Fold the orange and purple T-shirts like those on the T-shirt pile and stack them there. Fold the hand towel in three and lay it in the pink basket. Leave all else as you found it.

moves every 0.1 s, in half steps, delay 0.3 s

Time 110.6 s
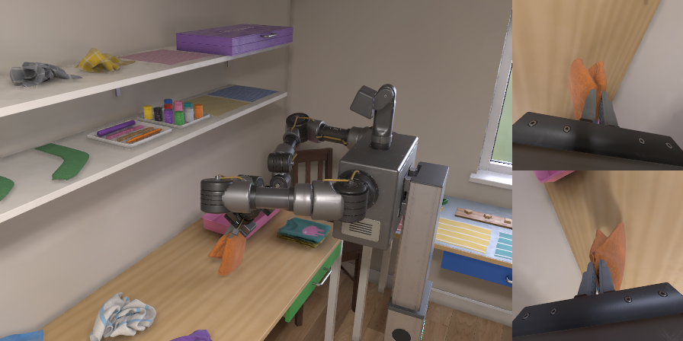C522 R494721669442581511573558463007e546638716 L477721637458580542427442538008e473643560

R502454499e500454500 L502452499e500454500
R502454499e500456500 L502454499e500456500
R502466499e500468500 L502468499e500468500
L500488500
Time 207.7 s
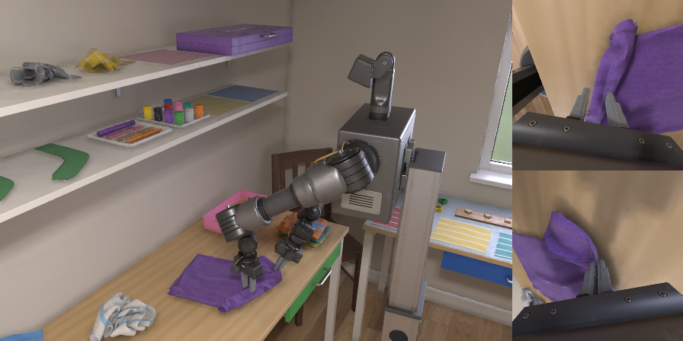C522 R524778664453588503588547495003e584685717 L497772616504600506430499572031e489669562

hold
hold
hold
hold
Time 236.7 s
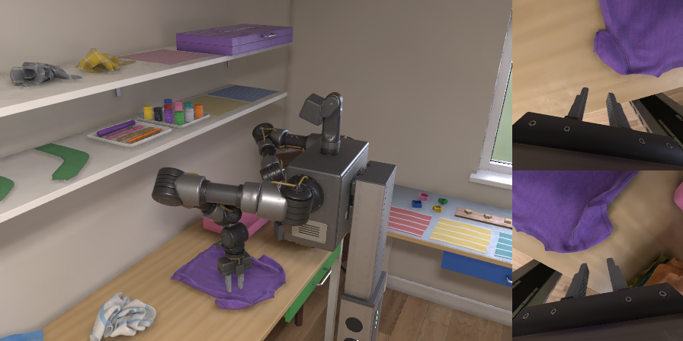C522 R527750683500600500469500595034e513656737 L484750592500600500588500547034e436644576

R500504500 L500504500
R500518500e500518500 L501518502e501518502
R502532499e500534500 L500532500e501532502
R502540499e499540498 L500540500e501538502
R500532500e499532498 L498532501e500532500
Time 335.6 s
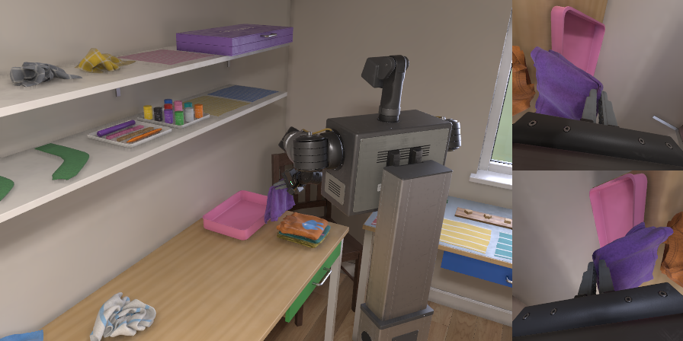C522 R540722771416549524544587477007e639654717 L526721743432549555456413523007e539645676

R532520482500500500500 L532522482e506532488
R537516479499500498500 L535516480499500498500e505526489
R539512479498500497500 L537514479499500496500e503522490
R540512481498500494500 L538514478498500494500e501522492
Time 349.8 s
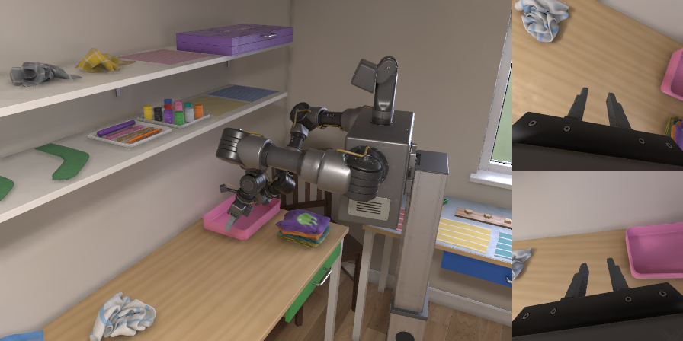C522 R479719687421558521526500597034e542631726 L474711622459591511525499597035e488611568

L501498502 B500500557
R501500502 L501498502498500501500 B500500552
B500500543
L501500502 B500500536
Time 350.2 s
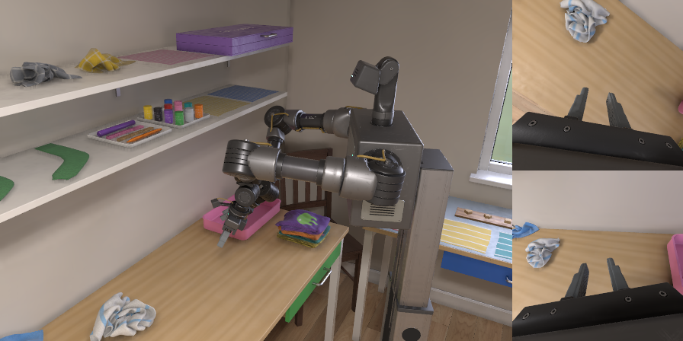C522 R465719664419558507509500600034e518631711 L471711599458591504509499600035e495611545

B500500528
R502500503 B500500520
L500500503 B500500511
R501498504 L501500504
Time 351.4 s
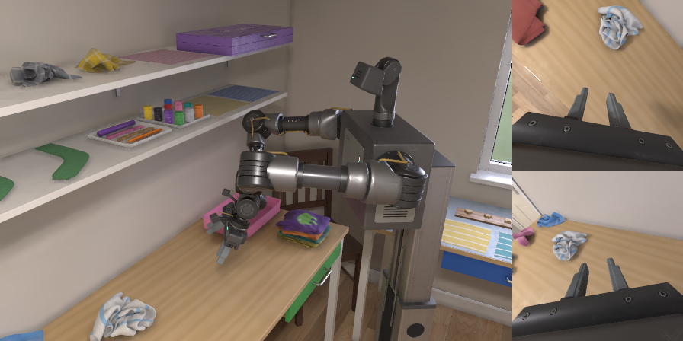C522 R457719641418558495494500600034e503631698 L472711579458591497493500600035e502612531

R500544500e500544500 L500544500e500544500
R500552500e498548494 L500554500e500552500
R500550500e498546494 L500552500e500550500
R502542499e499540498 L502542499e500542500
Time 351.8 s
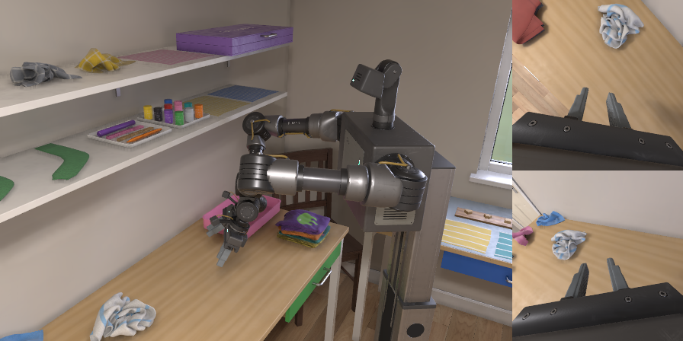C522 R457723642418558495494500600034e503636698 L472715579458591497493500600035e502617532

R502540499e499540498 L500540500e500540500
R502540499e500542500 L502540499e500540500
R500542500e500542500 L500540500e500542500
R500542500e500542500 L500540500e500542500
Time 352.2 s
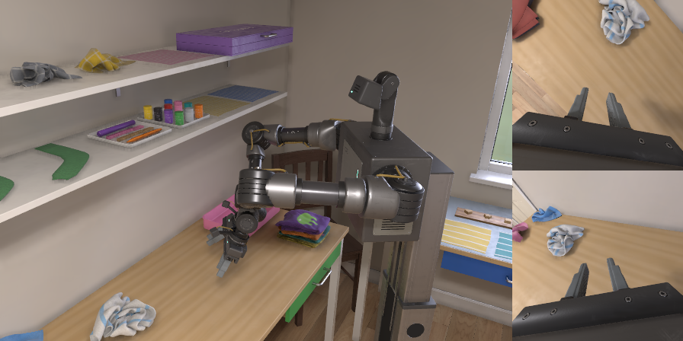C522 R456733642418558495494500600034e503645697 L472725579458591497493500600035e502627532

R500542500e500542500 L500542500e500542500
R500540500e501540502 L500540500e500540500
R500536500e500538500 L500538500e500538500
R502536499e500538500 L500536500e500538500
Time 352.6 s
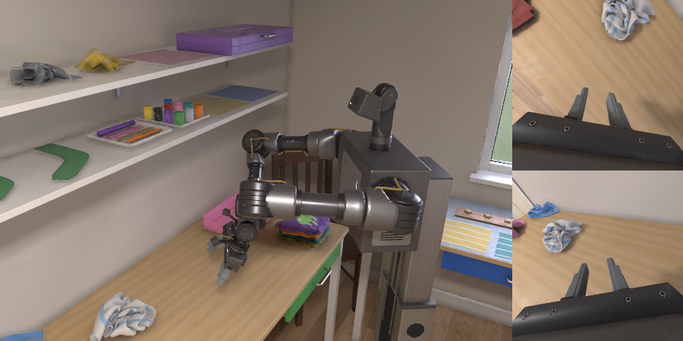C522 R457743642418558495494500600034e503654697 L472735579458591497493500600035e502635532

R502538499e500538500 L502538499e500538500
R500536500e500538500 L500536500e500536500
R500528500e502534506 L500528500e500530500
R500514500e503522508 L500514500e502518499
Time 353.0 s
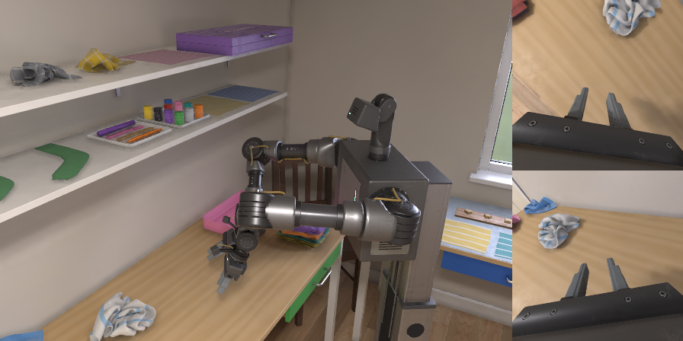C522 R457750642418558495494500600034e503662697 L472742579458591497493500600035e502643532

hold
hold
hold
hold
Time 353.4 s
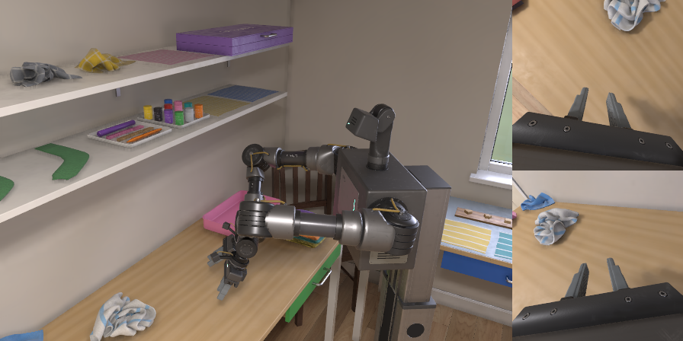C522 R457755642418558495493500600034e503667698 L472746579458591497493500600035e502647531

hold
B502500500
B510500500
B522500499
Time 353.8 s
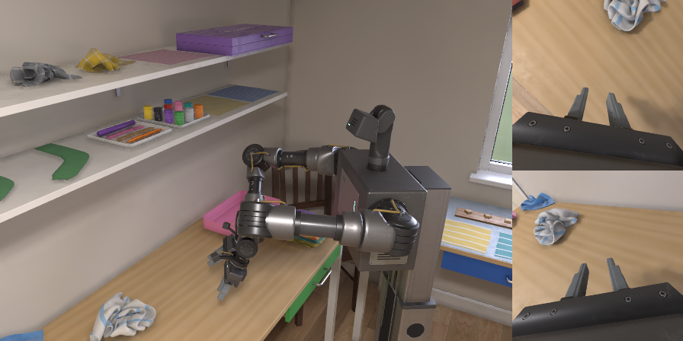C522 R457754642418558495494500600034e503667698 L472746579458591497493500600035e502647531

B535500498
B547500498
L493506500 B555500497
B561500496
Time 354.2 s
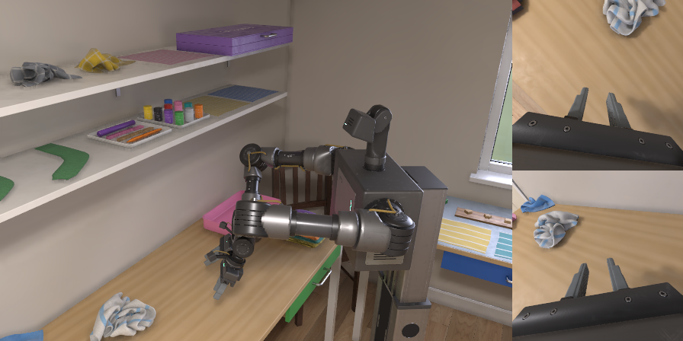C522 R449754641418557495494500600034e495667698 L464746579457590497494500600035e493647531

B563500496
B563500496
B560500496
B553500497
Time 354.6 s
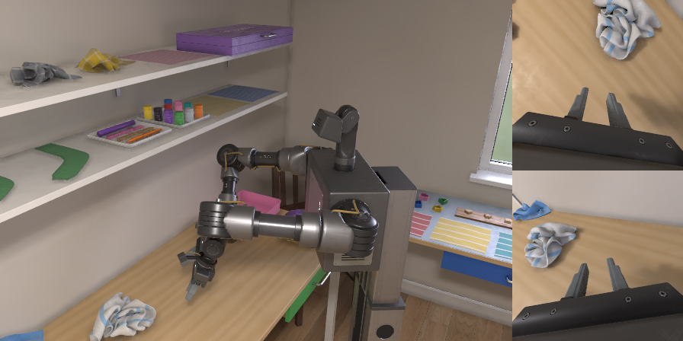C522 R424755641418558496495500600034e471667697 L439746578458591497494500600035e468647530

B545500498
B533500498
B520500499
hold
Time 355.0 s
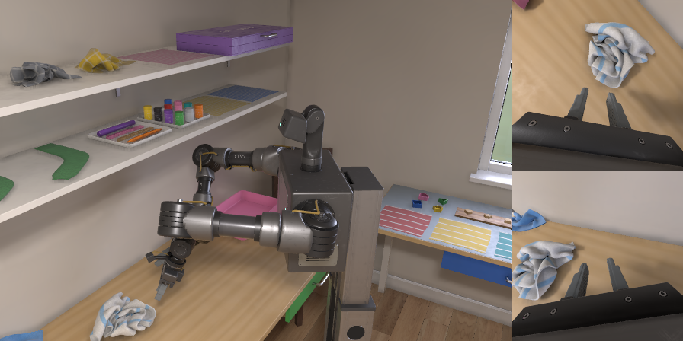C522 R401755641419558496496500600034e449667697 L415747578458591498495500600035e444647530

hold
hold
hold
hold
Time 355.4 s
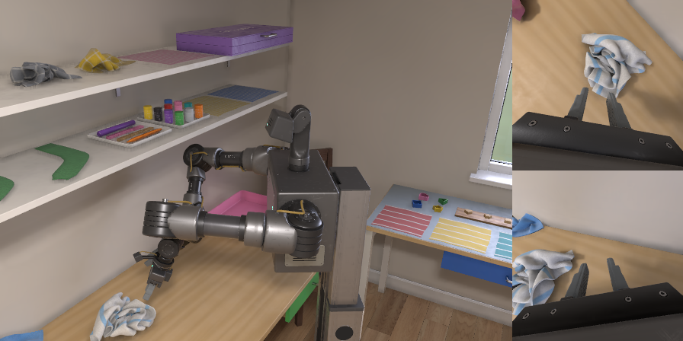C522 R396755641418558497496500600034e444667697 L410746578458591498496500600035e439647530

hold
hold
hold
R499498496495506496500e514522520
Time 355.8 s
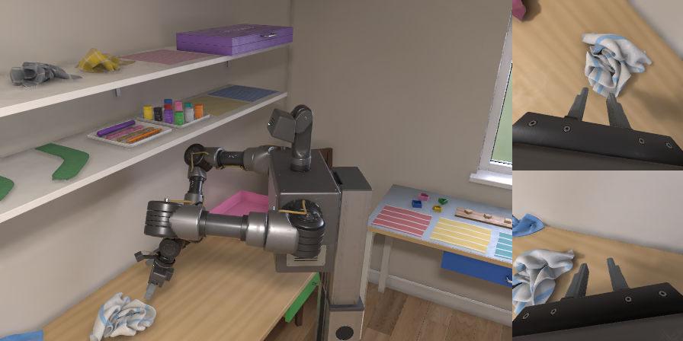C522 R396755641418558497496500600034e444667697 L410747578458591498495500600035e439647530

R494500495488512494503e529546538
R489502498483520490500e533558536
R486502498478524486500e526554516
R485500493475528486500
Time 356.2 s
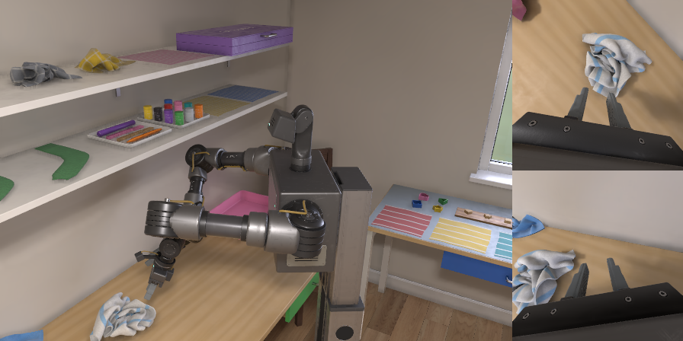C522 R396755641420560498501505600034e447671700 L411746578458591498495500600035e439647530

R485502493475528486497
R487504492477528485500
R487504495477528485500
R485504493477528485500
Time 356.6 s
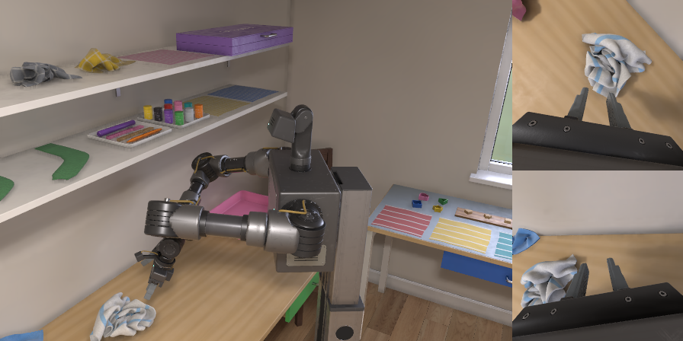C522 R393755640426567501519519596037e451681702 L411746578458591498495500600035e439647530

R485504493477528485500
R486502490475528486500
R489502491475526486500
R489502491475526486503
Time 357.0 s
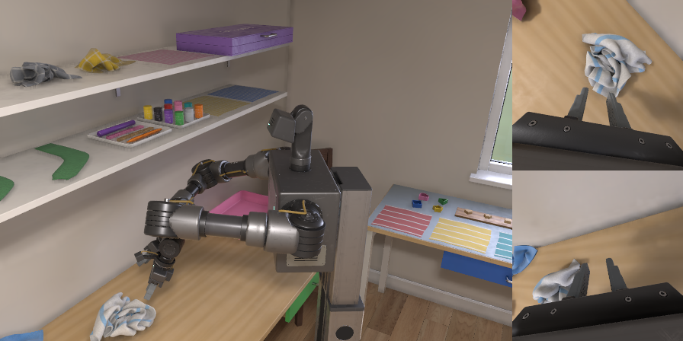C522 R390756638434575503540532586031e450686698 L411746578458591498495500600035e439647530

R487502492477528485497
R487502492477528485500
R486500490475528486500
R485500489475526486500
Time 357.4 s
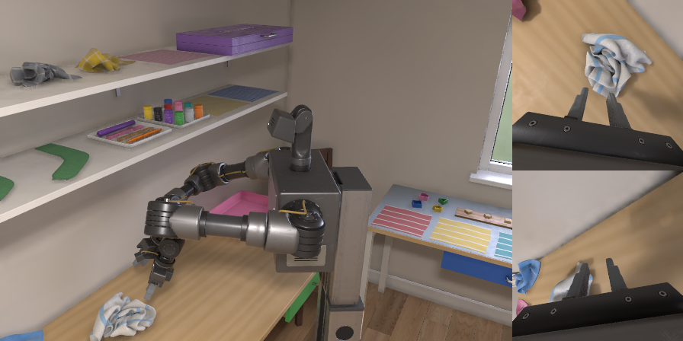C522 R387756637443582502559540570034e449687694 L411746578458591498495500600035e439647530

R485502489475526486500
R484504487477528485500
R481506484477528485500
R480506482475528486503
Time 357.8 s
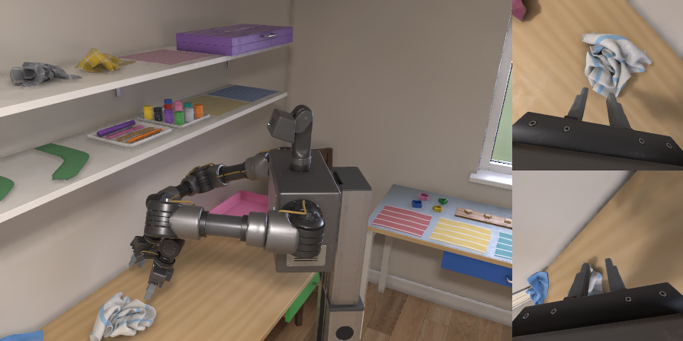C522 R384757635451587497575544549028e448688691 L411746578458591498495500600035e439647530

R480508482475526486500
R480508482475526486500
R480506482475528486495
R479506481475528486500
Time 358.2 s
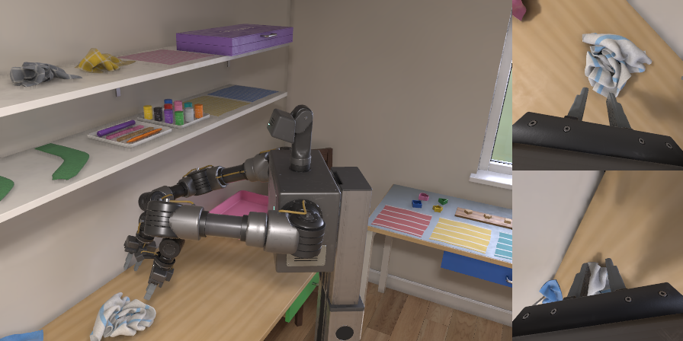C522 R380758631460591490587541526031e446689686 L411746578458591498495500600035e439647530

R477506482475528486500
R477506482475528486500
R476504483478528486500
R476504483475526486500
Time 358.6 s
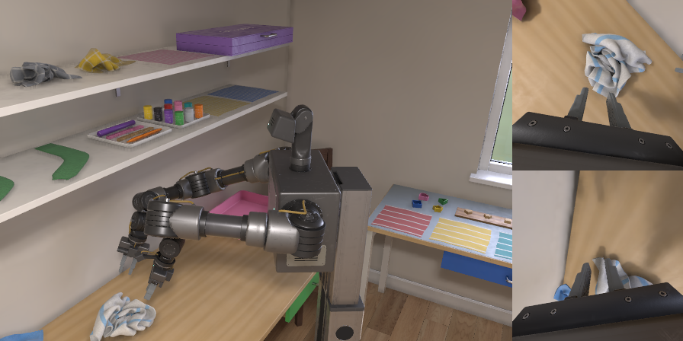C522 R376760627467592481594534501026e445690681 L411746578458591498495500600035e439647530

R476504483475526486500
R477510482475528486503
R479514478475528486500
R478524476475528486500
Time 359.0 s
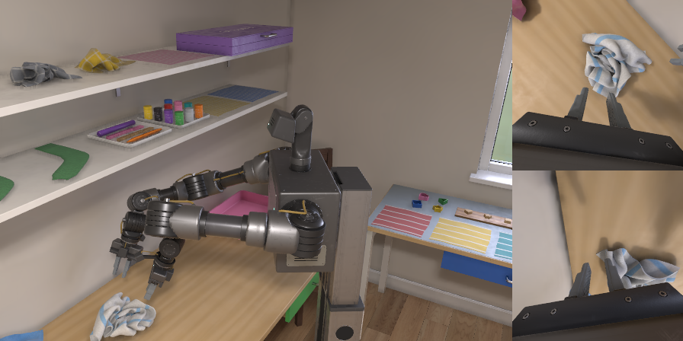C522 R371761624472592471595522478026e443690675 L411746578458591498495500600035e439647530

R477528475478526486496
R482530478482522488500
R487524482487516492500
R494514492492510496500
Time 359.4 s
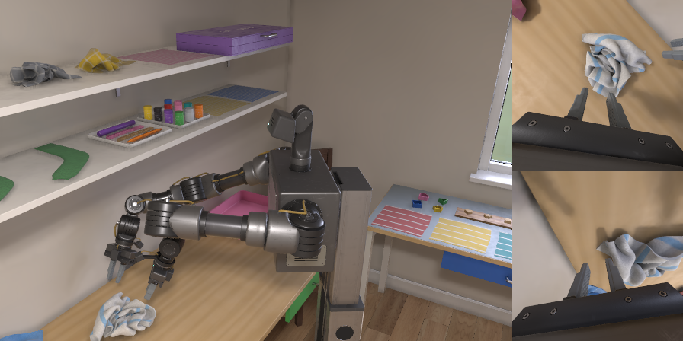C522 R366765619475588461590506457026e440690664 L411746578458591498495500600035e439647530

R498504497
hold
hold
hold
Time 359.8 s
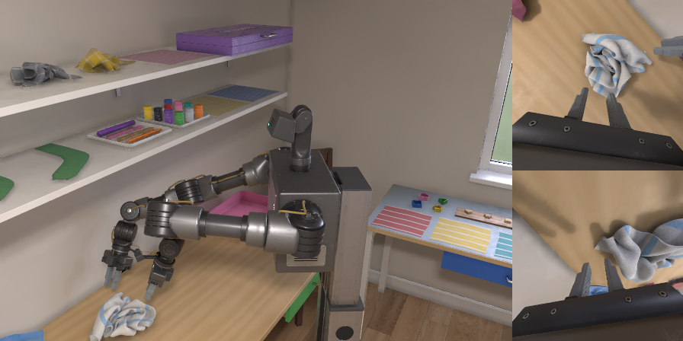C522 R365769617475587457586500450025e439688656 L411746578458591498495500600035e439647530

hold
hold
hold
R501510494
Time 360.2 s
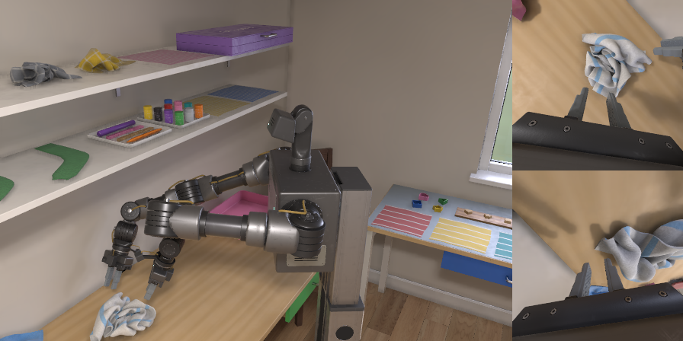C522 R365769617475587457586500450025e439688656 L411746578458591498495500600035e439647530

R496514491500500500505
R492516489e496488453
R493522490500502500500
R496526488500500500497
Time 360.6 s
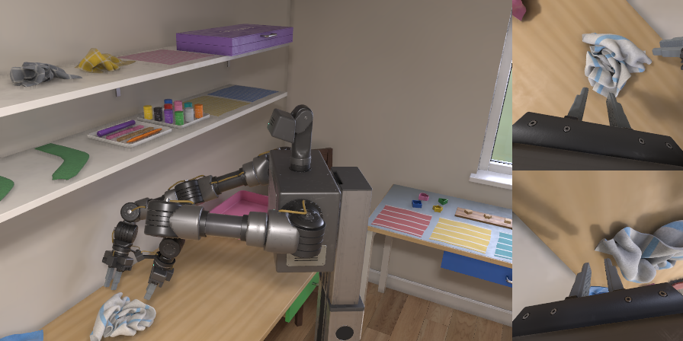C522 R365770616475587457586500450025e439688652 L411746578457590498495500600035e439648530

R503542490
R496532491
R498530494
R501522494500498500500
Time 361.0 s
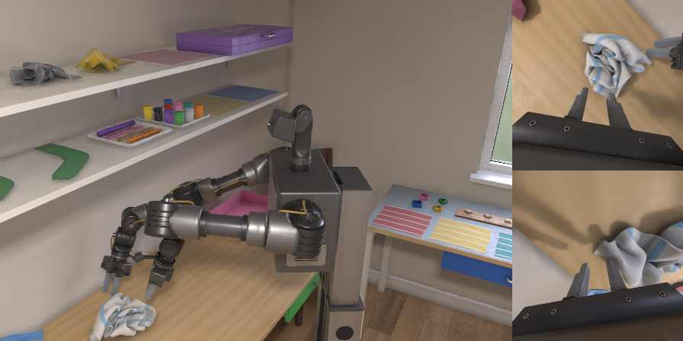C522 R364775614475587457586500449027e440688645 L411746578458591498495500600035e439647530

hold
R502504499
hold
hold
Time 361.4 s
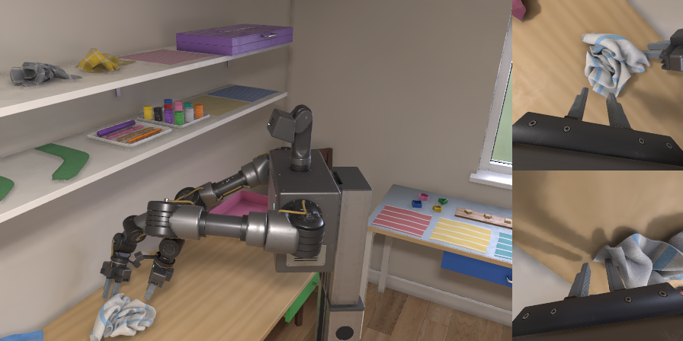C522 R364779613475587457586500450027e442692643 L411746578458591498495500600035e439647530

hold
R500500500
R500502500
R499504498
R498504497
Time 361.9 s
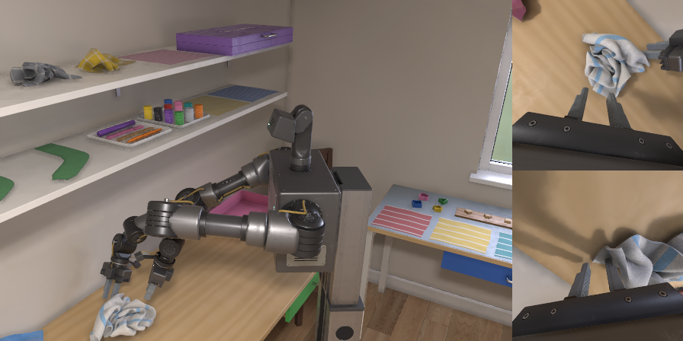C522 R363780613475587457586500450027e442692643 L410746578458591498495500600035e439647530

R499504496
R499504498500500500495
R500506497
R503504498500500500489
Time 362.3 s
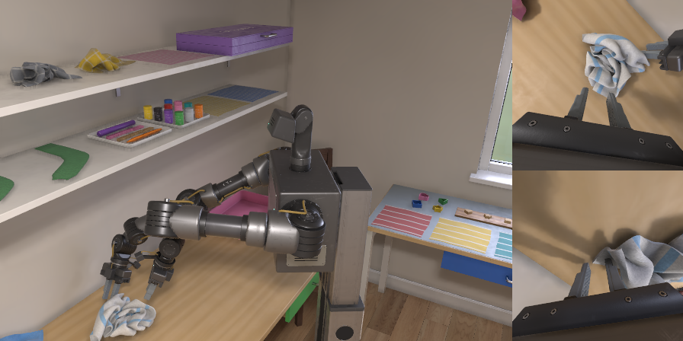C522 R363780612475587457586500450027e442694642 L411746578458591498495500600035e439647530

R505504497
R503504498500502500494
R505504497
R506504498500500500497
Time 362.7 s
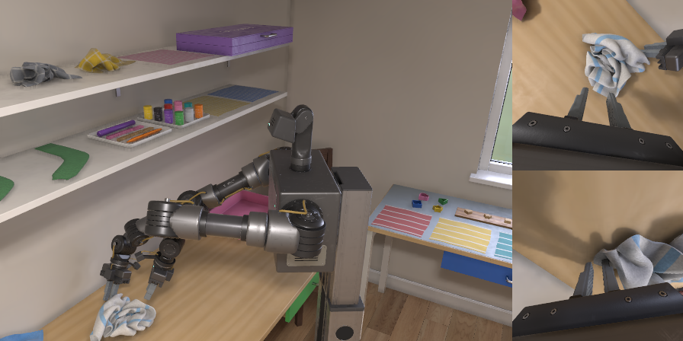C522 R363781612475587457586500450016e442694642 L411746578457590498495500600035e439647530

R508506497
R506506498500500500495
R508506497
R508506497
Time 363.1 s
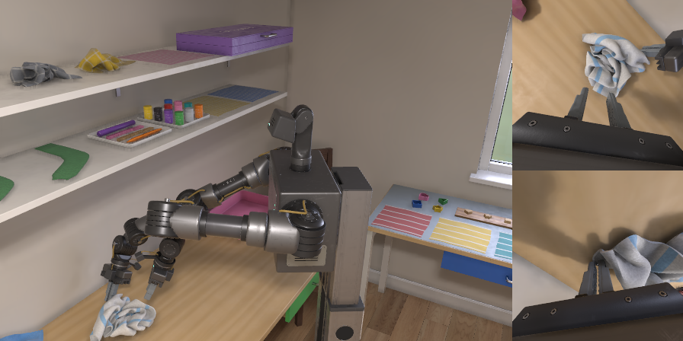C522 R364781611475586456586500449005e442693642 L411746578458590498495500600035e439647530

hold
hold
hold
hold
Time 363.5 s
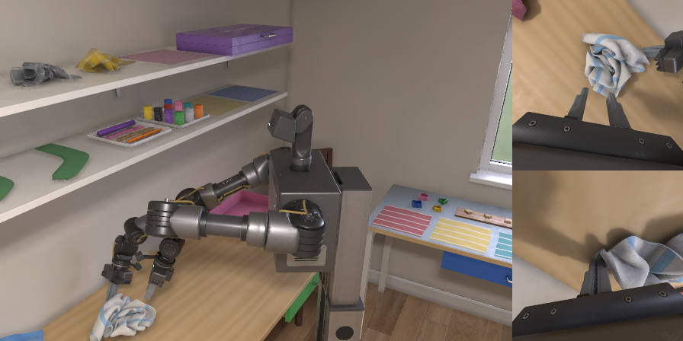C522 R365781611474586456586500449002e442692643 L411746578457590498495500600035e439647530

hold
R510494503
R516482508
R520466515503496500500
R522450521505492507500
R526448519509486513500
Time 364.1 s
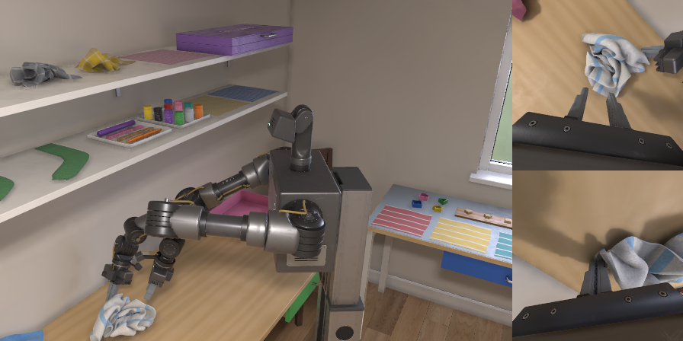C522 R366780611474586457586500449002e441691648 L411746578458591498495500600035e439647530

R528458515511482519500
R530466511514478520500
R529470514515478521500
R529468514513478522500
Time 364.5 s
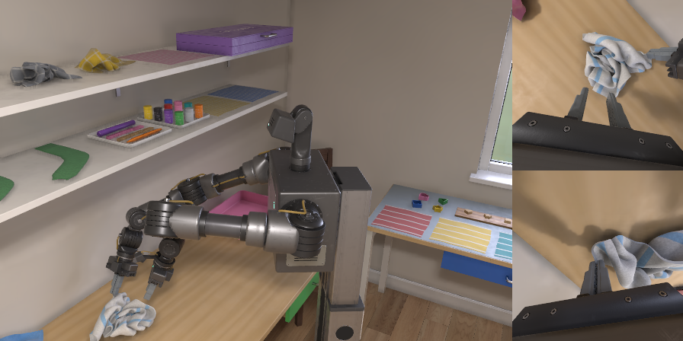C522 R370771615471587459589508455002e442689672 L411746578458591498495500600035e439647530

R529470514513480522500
R528472512515480521500
R526474509515478521500
R526476509515478521500
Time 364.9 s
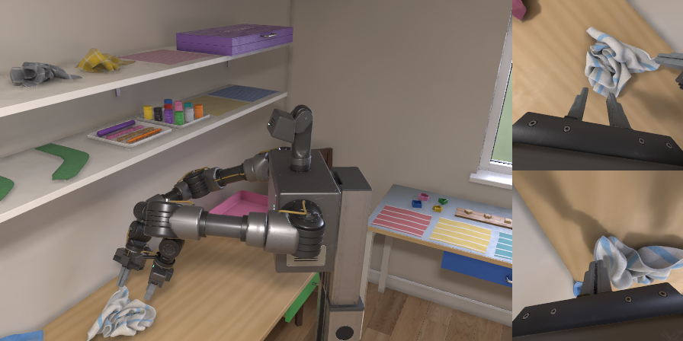C522 R377764618463585464592528472002e445687685 L410746578458591498495500600035e439647530

R529476509515478521500
R529476509513478522500
R526476509513478522500
R527478507515480521500
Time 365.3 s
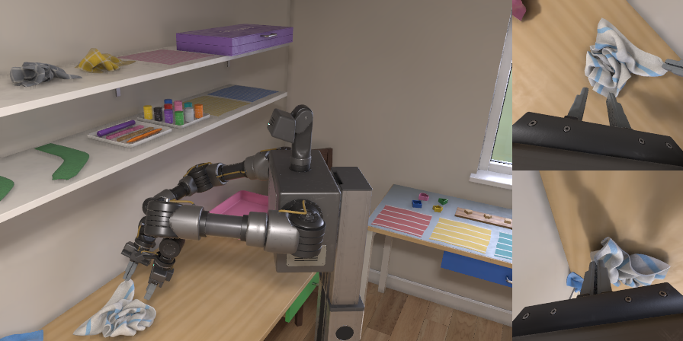C522 R382759619456583467590542488002e447685693 L410746578458591498495500600035e439647530

R526476506515480521500e510484527
R525478507516478523500e510482527
R525480507516478523500
R526480506515480521500
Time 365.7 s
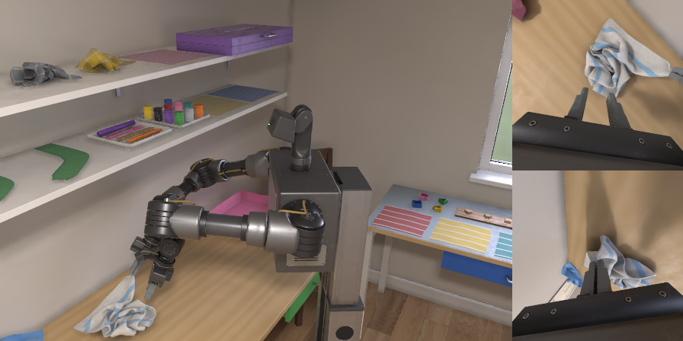C522 R387754621448579468583556505002e450682700 L411746578458591498495500600035e439647530

R526480506512480521500
R521480505511482519500
R518486504510486515500
R511492502506492508500
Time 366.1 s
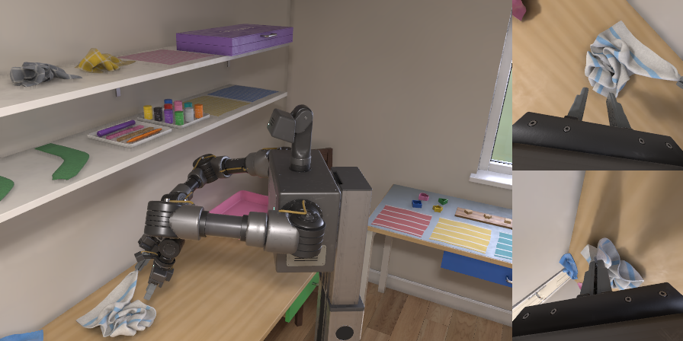C522 R393750622441574468571566524002e453680705 L411746578458591498495500600035e439647530

hold
hold
hold
hold
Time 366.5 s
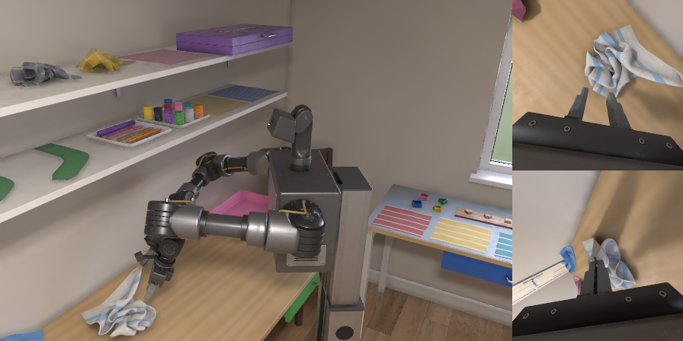C522 R396748623438571467563570533002e454680707 L411746578458591498495500600035e439647530

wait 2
B500500495
B500500484
B500500470
R501498504 L501500504 B500500456
R502498506 B500500444
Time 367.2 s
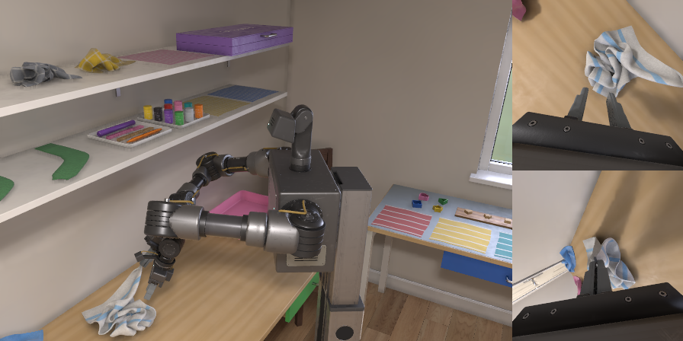C522 R396748624438571468563570532002e456680709 L410746579458591498496500600035e438647532

B500500435
R502500503 L502498503 B500500429
R503500500501500502500 B500500425
B500500424
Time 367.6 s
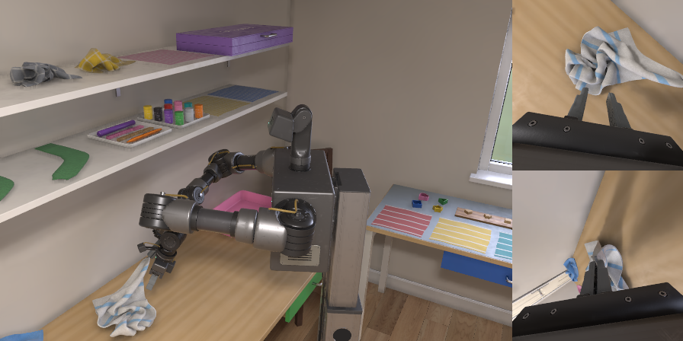C522 R402748646434571477567570523002e476680722 L410747599458591504510500599035e431647550

B500500427
B500500431
B500500440
R499498498 B500500451
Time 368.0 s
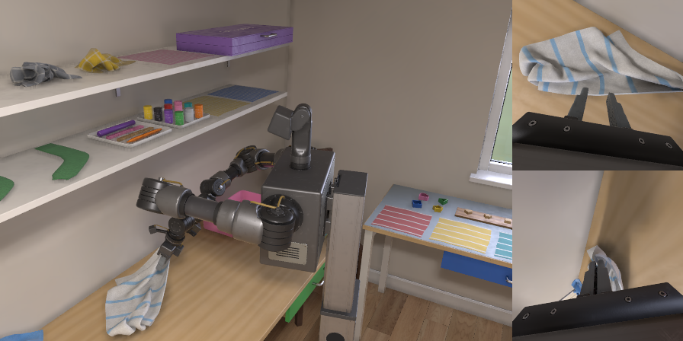C522 R418748676430571492570571509002e507680735 L416746629460591513532500595035e425647577

L498500497 B500500463
R498498497 L498500497 B500500478
R498500497
R495500496 L498500494
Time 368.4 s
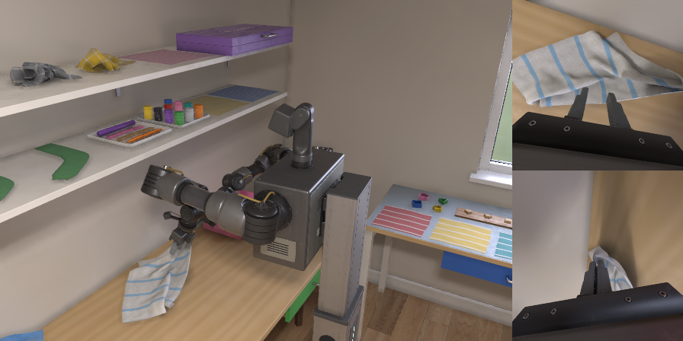C522 R435748697429571504571571497002e530680739 L425746651462591520547500588035e425647596

hold
L499500498
hold
hold
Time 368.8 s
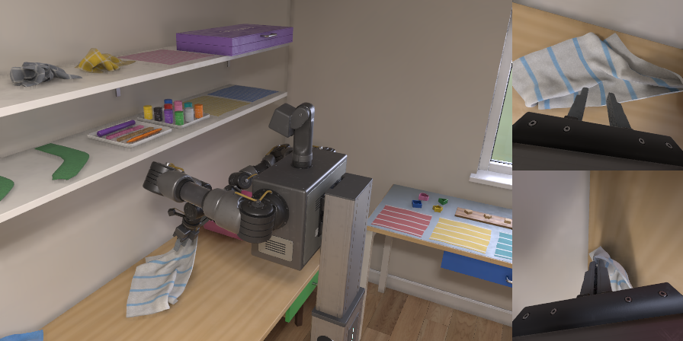C522 R437748699430571506571571495002e532680739 L426746653463591521549500587035e425647597

hold
hold
R516500501499500498500
R535500504
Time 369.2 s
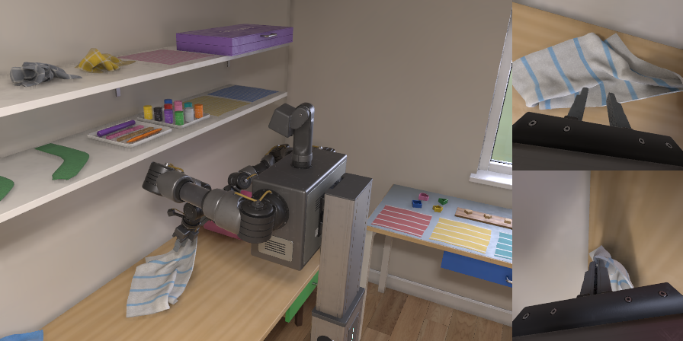C522 R437748699429571506570571495002e532680739 L426746653463591521549500587035e425647597

R554502511499502496500
R565504512500502493500
R568506513500500493500
R570506512500500493500
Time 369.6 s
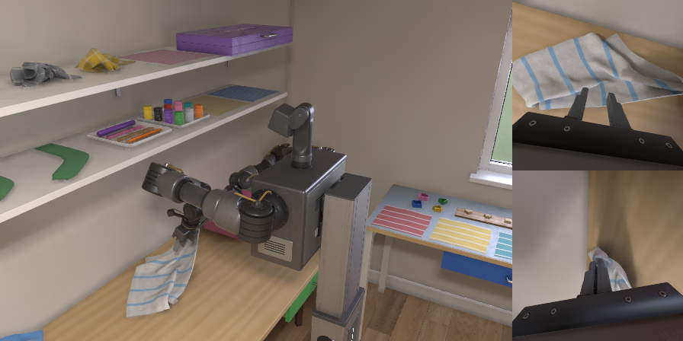C522 R441748700430571505571570495002e536680741 L426746653463591521549500587035e425647597

R570504512497500492500
R573502509499502491500
R573504507499500491500
R572508505499500488500e544482513
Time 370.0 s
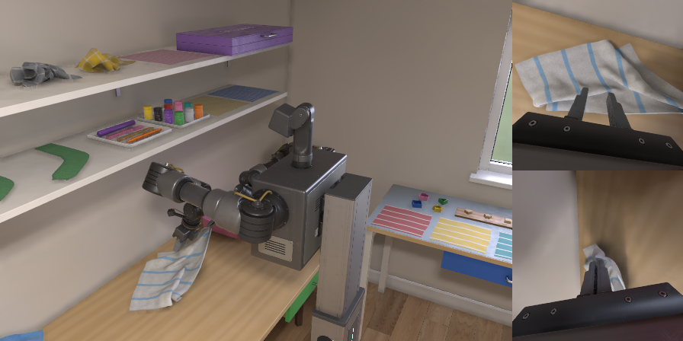C522 R455749703434575506574567494002e547678745 L426746653463591521549500587035e425647597

R573512507499500488500e543482509
R573512507499500488500
R575512506499500488500
R572510505499500488500
